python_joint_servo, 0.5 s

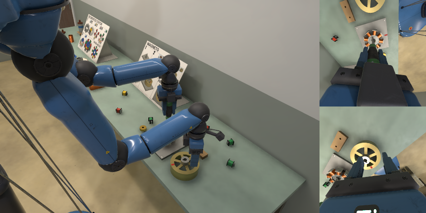R joints 20 11 94 0 -105 -150, 474 -362 113, 0 -1 -100, -77 -63 1, 55. L joints -40 47 52 0 -99 -89, 550 -172 207, 0 0 -100, -78 62 0, 30. Torso joints 795. Base. Camera -109 -683 836, 62 53 -59, 65 -76 1
right.servo_j([0.353, 0.191, 1.643, -0.006, -1.835, -2.612])
right.gripper.move(0.055)
left.servo_j([-0.690, 0.816, 0.912, -0.001, -1.727, -1.555])
left.gripper.move(0.030)
torso.move(0.795)
base.move(0.000, 0.000, 0.000)

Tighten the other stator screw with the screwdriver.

right.servo_j([0.353, 0.192, 1.640, -0.006, -1.835, -2.612])
left.servo_j([-0.686, 0.812, 0.911, 0.000, -1.722, -2.578])
left.gripper.move(0.000)
